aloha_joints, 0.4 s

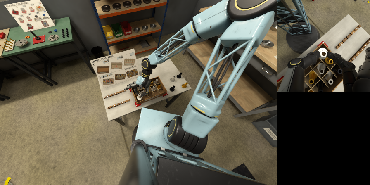R joints 12 41 51 133 -14 38 -31, 327 281 151, -45 13 -88, 18 98 5, 17, tips 0 -22 175, 30 125 156, 0 18 177, -30 127 155. Torso joints 557. Base. Head 13 65. Camera -1 218 886, 42 9 -90, 22 -98 0
[0.205, 0.707, 0.895, 2.323, -0.237, 0.669, -0.545, 0.11, 0.000, -0.022, 0.175, 0.030, 0.125, 0.156, 0.000, 0.018, 0.177, -0.030, 0.127, 0.155, 0.557, 0.000, 0.000, 0.000, 0.222, 1.130]

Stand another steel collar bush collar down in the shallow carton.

[0.167, 0.751, 0.841, 2.323, -0.276, 0.620, -0.537, 0.01, 0.000, -0.008, 0.170, 0.030, 0.125, 0.157, 0.000, -0.001, 0.169, -0.030, 0.126, 0.155, 0.558, 0.000, 0.000, 0.000, 0.221, 1.130]
